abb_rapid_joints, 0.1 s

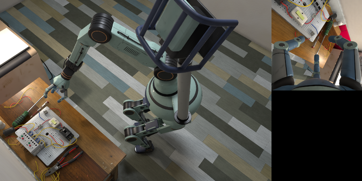R joints 13 40 105 -73 -33 95, 587 -14 143, 58 38 -72, 78 -53 35, 74, tips 0 -45 146, 39 22 146, -39 22 147. Torso joints 138. Camera 225 747 1394, -8 -53 -84, -100 7 6
MoveAbsJ [12.5,40.4,104.6,-72.6,-33.3,94.8], vmax, fine, tool0;
g_MoveTo 73.7;
Set_thumb [0.0,-45.1,146.3];
Set_index [38.8,22.0,146.5];
Set_middle [-39.0,22.2,146.7];
Set_torso [137.7];

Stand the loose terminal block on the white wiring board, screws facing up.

MoveAbsJ [12.9,39.8,105.1,-73.6,-33.5,95.4], vmax, fine, tool0;
g_MoveTo 74.4;
Set_index [38.8,22.2,146.5];
Set_middle [-39.4,22.3,146.7];
